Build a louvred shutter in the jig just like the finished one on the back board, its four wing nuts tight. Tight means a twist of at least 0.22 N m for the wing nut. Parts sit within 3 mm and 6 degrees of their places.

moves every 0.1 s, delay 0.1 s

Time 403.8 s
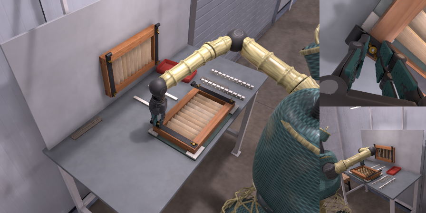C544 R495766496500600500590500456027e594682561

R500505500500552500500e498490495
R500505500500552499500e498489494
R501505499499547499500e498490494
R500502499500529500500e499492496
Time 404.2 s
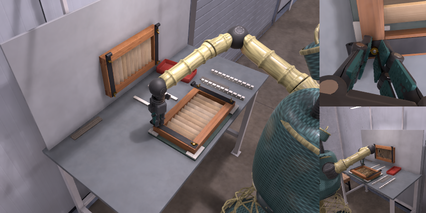C544 R495767496501600500535500406009e593677559

hold
R500502500500503500500
hold
hold
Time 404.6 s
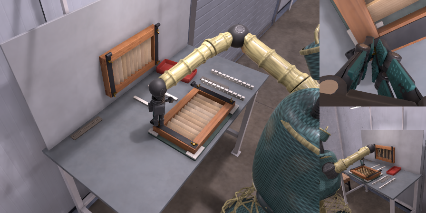C544 R495767496500600500519500402009e593676558

R500501500500494500500
R500501500500488500500
R500501500500486500500e499507502
R500501500500486500500
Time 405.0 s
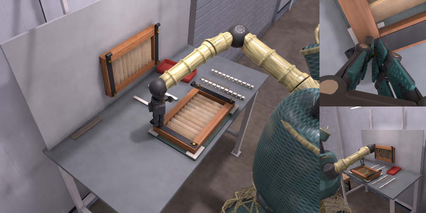C544 R495767496500600501531500405010e593678559

R500501500500491500500
hold
hold
hold
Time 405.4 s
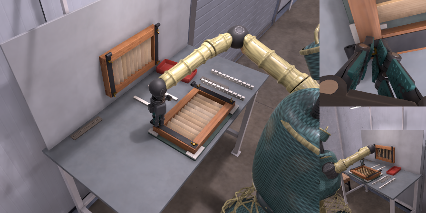C544 R495767496500600500541500409010e593678559

R500496500
R500492500500497500500
R500493500500478500500e501505503
R500497500500459500500e501513506
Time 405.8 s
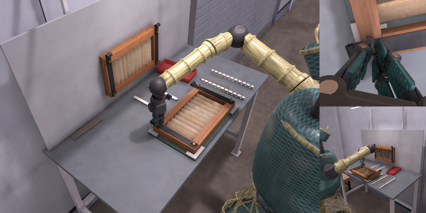C544 R495764496500600501553500415010e594678559

R500500500500451500500
R500500500500450500500e501512505
R500500499500449500500e500515505
R500501500500449500500e500513504
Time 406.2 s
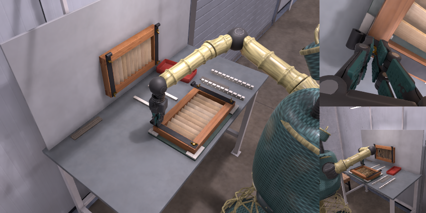C544 R495764496500600500597500477010e594684562

R500501500500449500500e501511504
R500500500500449500500e501511504
R500500500500449500500e500511503
R500500500500449500500e500512503
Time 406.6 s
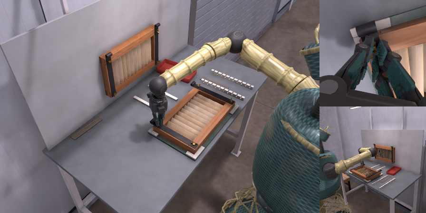C544 R495764496500600500585500552010e594689563

R500499500500449500500e501510503
R500500500500450500500e500509502
R500500500500450501500e500509502
R500500500500449501500e500509502
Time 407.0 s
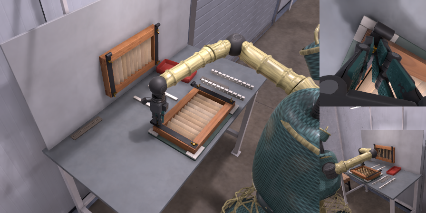C544 R495764496500600499524501597010e595693564

R500500499500448500500e499508501
R500500499500453500500e499508501
R500503500500471500500
R500506500
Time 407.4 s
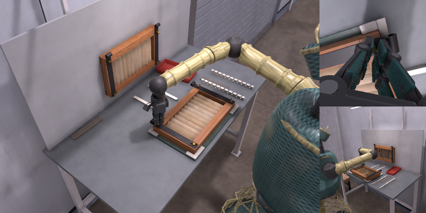C544 R495764496500600499460501592010e595697565

R500507500
R500507500500504500500
R500504500500521500500e500501500
R500502500500539500500e501497500
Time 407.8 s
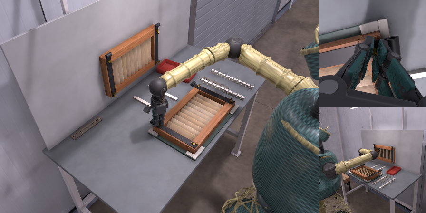C544 R495766496500600499472501596010e594697565

R500502499500547500500e500494499
R499502500500550500500e499493498
R499502500500552500500e499493498
R500502500501554500500e498493497
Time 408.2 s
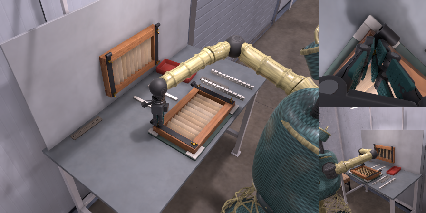C544 R495766496499600499539501592007e594694565

R501502500501555499500
R502506498500554499500e499492497
R501508497500551500500e498496497
R500509497500550499500e498495497
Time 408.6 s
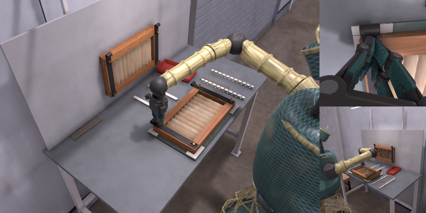C544 R495765497499600500593501537008e595690564

R500508498499551499500e497493496
R499507498500550500500e498492496
R499506499500550500500e498492496
R499506499500551500500e498492496
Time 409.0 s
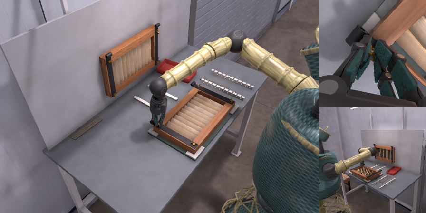C544 R496766496500600501593500464022e594685562

R499505500500551500500e499491496
R499505500500551500500e498491495
R499505500500551500500e499489495
R500505501500547500500e499489495
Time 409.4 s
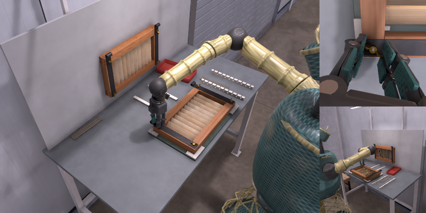C544 R495766497500600501543501410018e594680560

R503504496499529499500
R501502499499511500500
hold
hold
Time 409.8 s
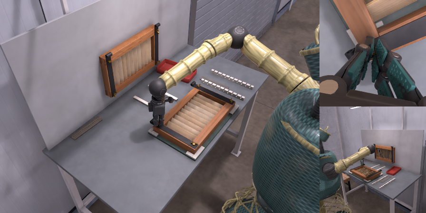C544 R495767496500600500519500402009e594679559

R500501500500494500500
R500501500500487500500
R500501500500485500500e499504501
R500501500500486500500
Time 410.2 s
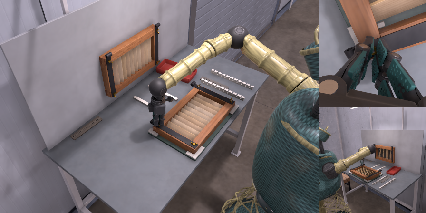C544 R495767496500600500533500406010e594679559

R500501500500491500500
hold
hold
R501496500e500502501
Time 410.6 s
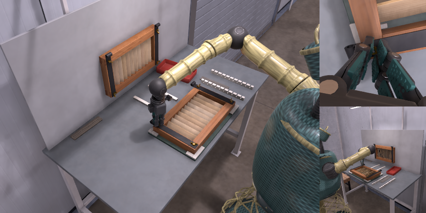C544 R495766496500600500541500409010e594680560

R501492500500496500500
R500494500500478500500
R500498499500459500500e499508502
R500500499500451500500e499514504
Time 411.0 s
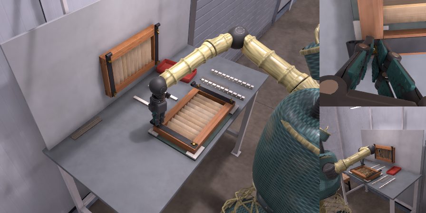C544 R495764496500600500568500427010e594681561

R500500500501450500500e501513505
R500500500500449500500e500513504
R500500500500449500500e500513504
R500500500500449500500e501511504
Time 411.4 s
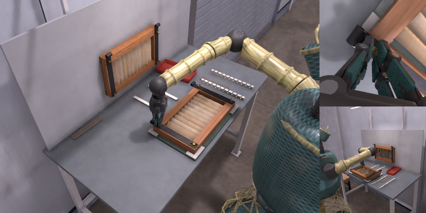C544 R495764496500600500600500496010e594687563

R500500500500449500500e500511503
R500499500500449500500e501509503
R500500500500450500500e501509503
R500500500500449500500e501510503
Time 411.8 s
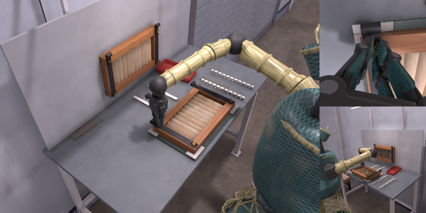C544 R495764496500600500574500568010e594691564

R500500500500449500500e500509502
R500500500500450500500e499508501
R500500499500449500500e499509501
R500500499500449500500e501508502
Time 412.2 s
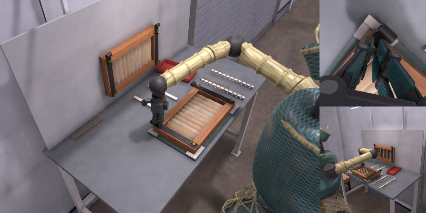C544 R495764496500600499504501600010e594696565

R500500500500453500500e500507501
R500503500500471500500
R500506500500490500500
R500507499
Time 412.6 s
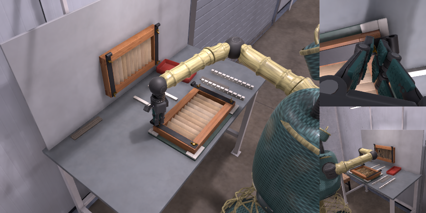C544 R495765496500600499459501591010e594698565

R500507499500504500500
R500504500500521500500e501501501
R500502500500539500500e500499500
R500502500500548500500
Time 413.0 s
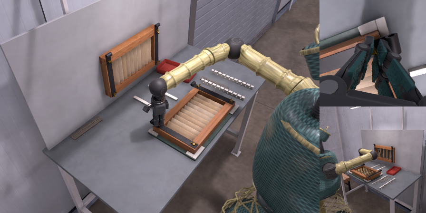C544 R495767496500600499489501599009e594698565

R500501500500550500500e500494499
R499501500500550500500
R499501501500551500500e499494498
R499501501500554500500
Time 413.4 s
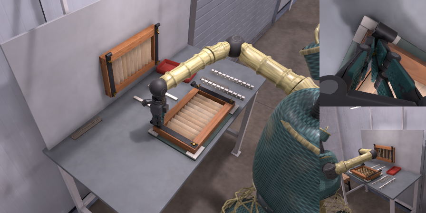C544 R495767496500600500555500583008e594695564

R500501500500556500500e500491498
R500502499500555500500e499494498
R500502499500553500500
R500502500500552500500e499491497
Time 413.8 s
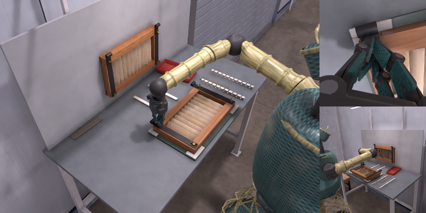C544 R495766496499600500598501521010e594690563

R500505501500552500500e498495497
R499507501500551499500e499494497
R499507501500551499500e498492496
R500507500500550500500e498492496
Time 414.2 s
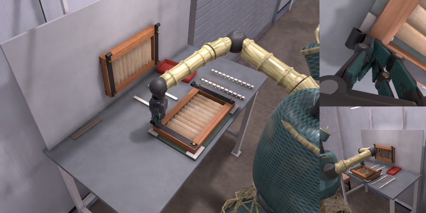C544 R495765496500600500585500447014e594686562

R499506500500551500500e499491496
R500505501500551500500e499490496
R500504501500547500500e499490496
R500504500500529500500e499494497
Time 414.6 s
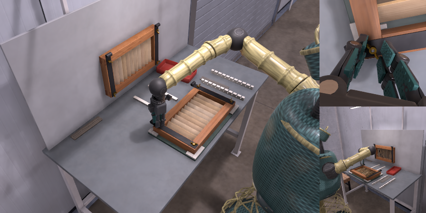C544 R495766496500600500528500404030e594681560

R499505500500511500500
hold
hold
R499505501500497500510
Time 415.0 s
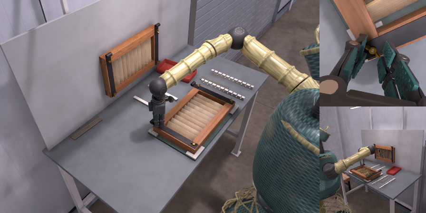C544 R496766496500600500519500402030e594680560

R499505501500493500500
R499504501500488500500
R499501500500484500500e499507502
R499500499500483500500
